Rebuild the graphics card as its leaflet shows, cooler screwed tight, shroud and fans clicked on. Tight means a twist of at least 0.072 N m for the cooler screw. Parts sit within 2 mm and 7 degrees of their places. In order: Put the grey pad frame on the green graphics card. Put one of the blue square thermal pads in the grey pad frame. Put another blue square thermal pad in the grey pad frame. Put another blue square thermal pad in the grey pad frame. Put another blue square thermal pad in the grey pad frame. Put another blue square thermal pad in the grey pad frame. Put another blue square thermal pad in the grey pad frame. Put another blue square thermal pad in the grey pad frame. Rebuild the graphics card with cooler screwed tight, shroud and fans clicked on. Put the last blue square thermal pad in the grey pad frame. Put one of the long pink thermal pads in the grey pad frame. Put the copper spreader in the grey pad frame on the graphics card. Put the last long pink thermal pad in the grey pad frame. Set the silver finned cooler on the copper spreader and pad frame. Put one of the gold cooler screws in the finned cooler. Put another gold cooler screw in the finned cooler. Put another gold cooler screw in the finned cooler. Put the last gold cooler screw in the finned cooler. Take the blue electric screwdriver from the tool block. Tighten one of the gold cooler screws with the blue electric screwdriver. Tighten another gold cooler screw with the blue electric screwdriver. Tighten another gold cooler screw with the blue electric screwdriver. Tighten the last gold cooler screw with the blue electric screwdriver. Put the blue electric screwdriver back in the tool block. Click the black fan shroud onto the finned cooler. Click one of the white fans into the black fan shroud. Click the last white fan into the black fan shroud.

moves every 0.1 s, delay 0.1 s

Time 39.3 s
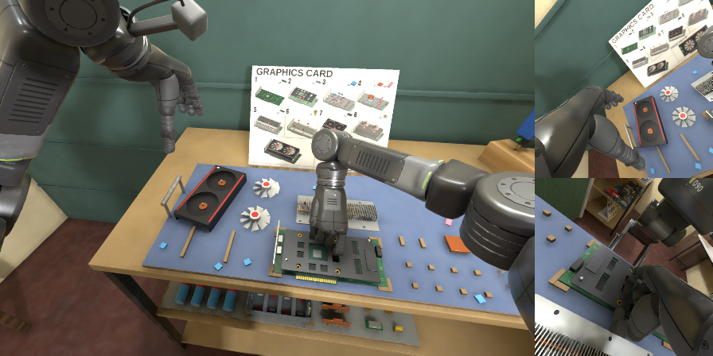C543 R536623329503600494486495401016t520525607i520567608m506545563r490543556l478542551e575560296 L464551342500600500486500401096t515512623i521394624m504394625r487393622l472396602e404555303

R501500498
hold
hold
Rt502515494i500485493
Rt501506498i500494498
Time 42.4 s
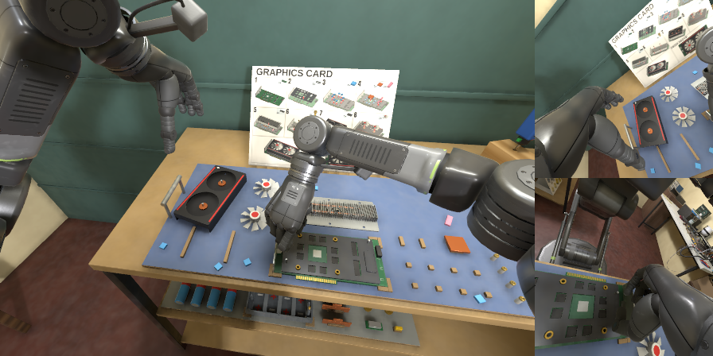C543 R507612321501600497438498421010t517528606i518564607m506544574r490540566l478539559e575555296 L464551342500600500486500401096t515512623i521394624m504394625r487393622l472396602e404555303

R450507488502525501500t500499501e490501502
R461516490502522500500
R475523493501517500500
R489522496501509501500
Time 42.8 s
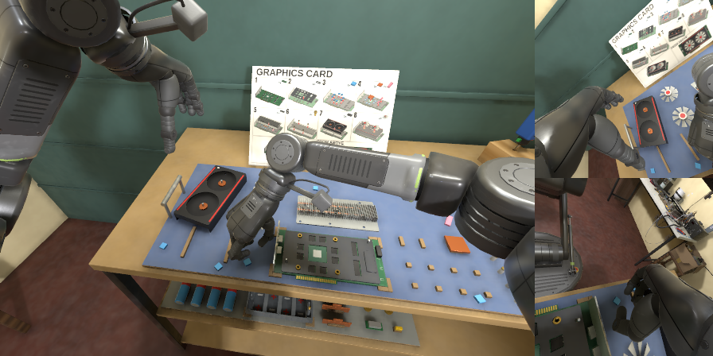C543 R488616317501600498417500445011t517528607i518566607m506544574r490540566l479539559e572556297 L464552342500600500486500401096t515512623i521394624m504394625r487393622l472396602e404555303

R497516497
R500507499
hold
hold
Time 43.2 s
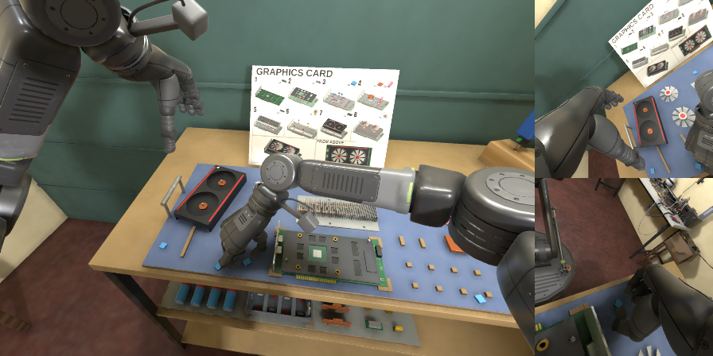C543 R486622317500600499414499449012t517528607i518566607m506544574r490540566l479539559e572559297 L464551342500600500486500401096t515512623i521394624m504394625r487393622l472396602e404555303

R501499499
R501500499
R501504500500502500500
R501508500500504500500
R501509500500504500500
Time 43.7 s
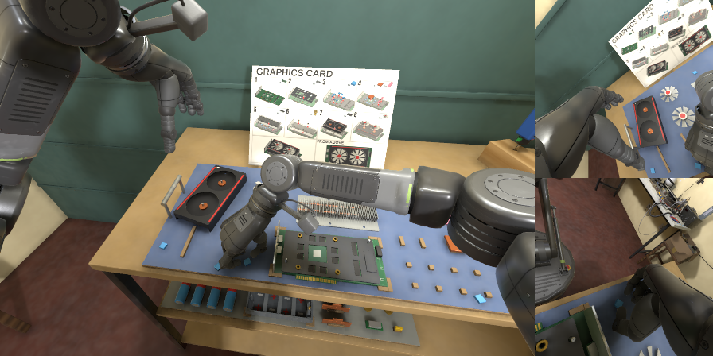C543 R486623317500600499413499451012t517528607i518566607m506544574r490540566l479539559e572560297 L464551342500600500486500401096t515512623i521394624m504394625r487393622l472396602e404555303

R501507499
R500504499
R500502499
hold
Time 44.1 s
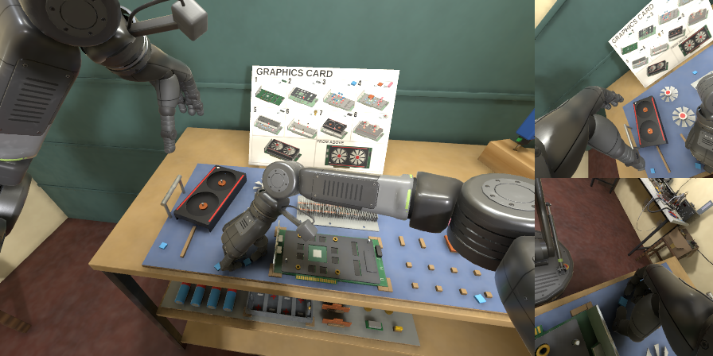C543 R486626317500600499412499453012t517528607i518566607m506544574r490540566l479539559e572562296 L464551342500600500486500401096t515512623i521394624m504394625r487393622l472396602e404555303

R501500499
Rt500505500i500496501
hold
Ri500496501
Rt500502500i501495500
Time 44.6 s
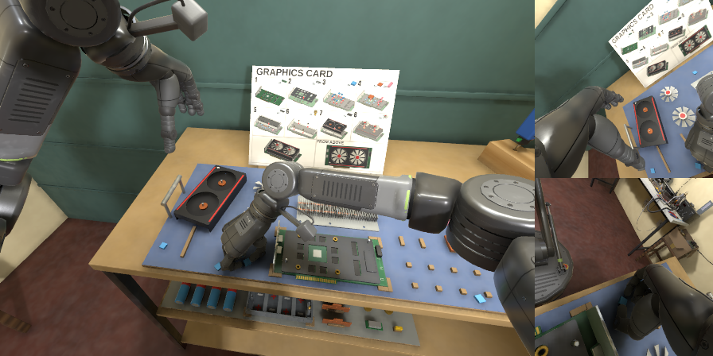C543 R486626317499600499412499453006t518532607i518563608m506544574r490540566l479539559e572562297 L464551342500600500486500401096t515512623i521394624m504394625r487393622l472396602e404555303

R502500499i501495500
Rt500502500i501495500
Rt500502500i500495500
Rt500499499i500499499
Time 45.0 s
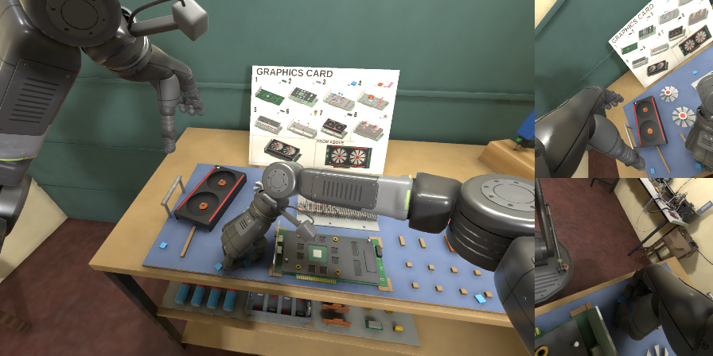C543 R486626317499600499412499453003t517534607i518559608m506544574r490540566l479539559e572562296 L464551342500600500486500401096t515512623i521394624m504394625r487393622l472396602e404555303

R502499500t500501498i500497498m500500499r500500499l500500499
R502498500t501504497i501495497m500500497r500500497l500500497
R501494500l501500497
R500491499t501505498i501495498m500500497r500500497e499493501
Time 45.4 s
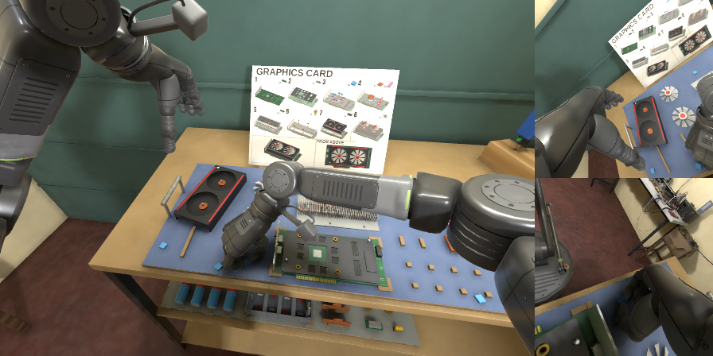C543 R486625317499600499412499453002t518534606i518558607m506544571r490540563l479539557e572561296 L464551342500600500486500401096t515512623i521394624m504394625r487393622l472396602e404555303

R500491499t500505498i501495498m500500497r500500497l501501497
Ri501495498m500500497
R501497499m500500497r500500497l500500498
Rm500500497r500501497l500500498
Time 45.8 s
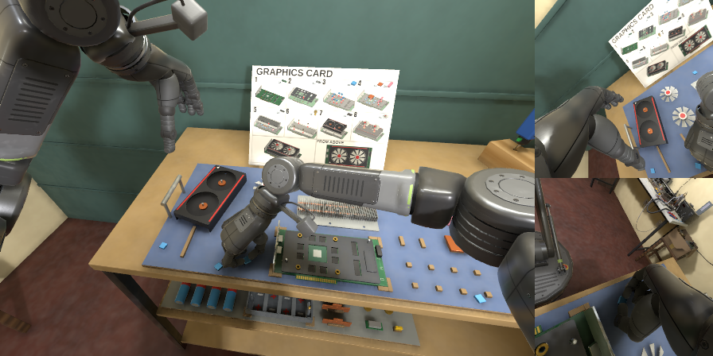C543 R486623317500600499412499453002t518534606i519558608m506544568r490540560l479539554e572559297 L464551342500600500486500401096t515512623i521394624m504394625r487393622l472396602e404555303

hold
R501498499m500500497r500501498l500501498
R501493499
R503486499500501500500i501494497m500500497r500501498l500501499
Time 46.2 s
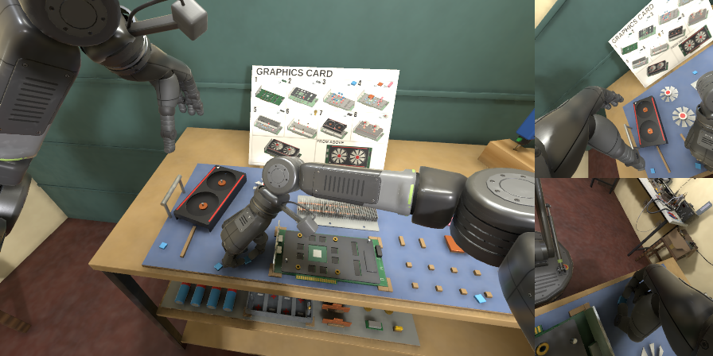C543 R486622317500600499412499453002t518534606i519558608m506544565r490541558l479540552e573559297 L464551342500600500486500401096t515512623i521394624m504394625r487393622l472396602e404555303

R510478498500506500500
R520474496500513500500
R537477494500521500500m500501499r499502499l500501499e548475485
R552485492500526500500e560475476
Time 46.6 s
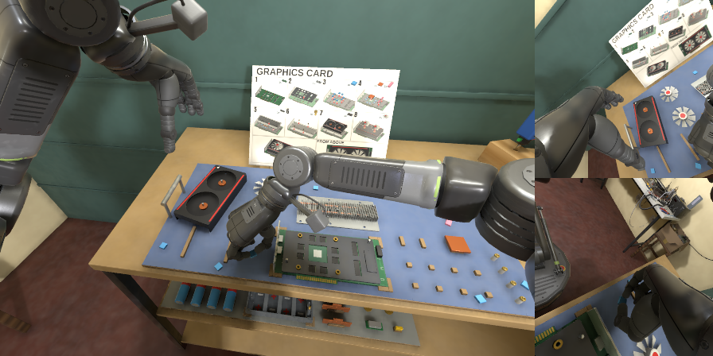C543 R494614316500600499406499467002t518534606i519558608m506544563r490542556l478541551e583552294 L464551341500600500486500401096t515512623i521394624m504394625r487393622l472396602e404555303

R562494490500528500500e565479467
R562500490500528501500e560485462
R551510491500525500500
R535519493499520500500
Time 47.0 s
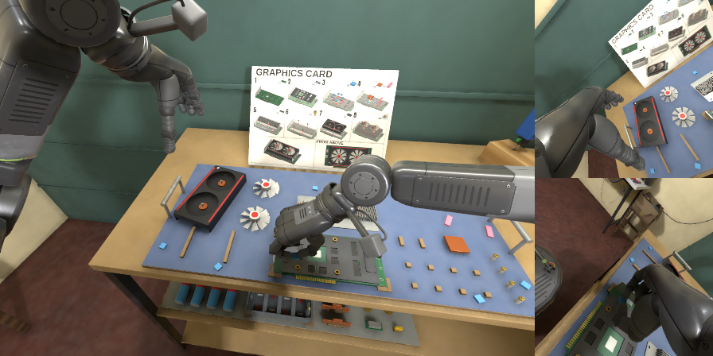C543 R517615313499600500400499508003t518534606i519558608m506545562r490543556l478542551e606545281 L464552342500600500486500401096t515512623i521394624m504394625r487393622l472396602e403555303

R518522496499512500500
R507517498
R501509499
R500503499
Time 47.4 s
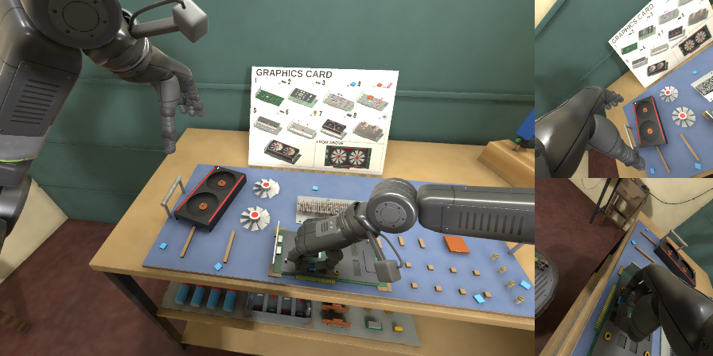C543 R521621312498600499401499515003t518534606i519558608m506545562r490543556l478542551e610548277 L464552342500600499486499401096t515512623i521394624m504394625r487393622l472396602e403555303

R500500499501500499500
hold
hold
hold
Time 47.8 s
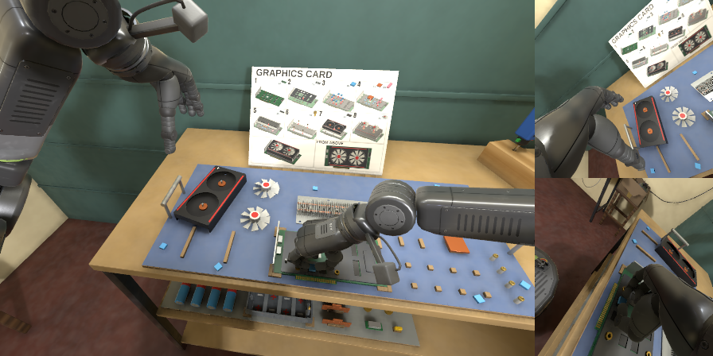C543 R521621312499600500401499515003t518534606i519558608m506545562r490543556l478542551e610547278 L464552342500600500486500401096t515512623i521394624m504394625r487393622l472396602e404555303

R500501501
R500502502500499500500
R500503501
R500503500
R500503499
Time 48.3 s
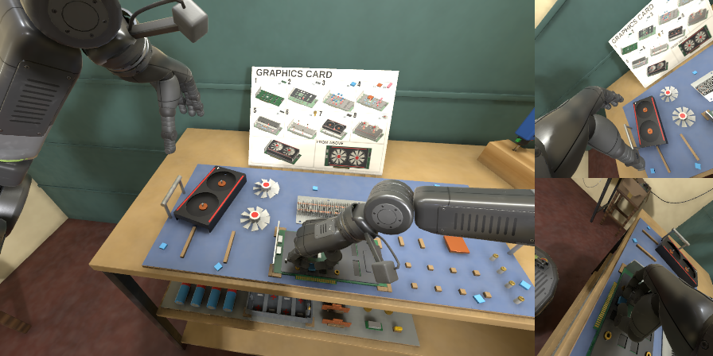C543 R521623313499600499401499514003t518534606i519558608m506545562r490543556l478542551e610549278 L464552342500600500486500401096t515512623i521394624m504394625r487393622l472396602e404555303

R500502499
hold
hold
hold
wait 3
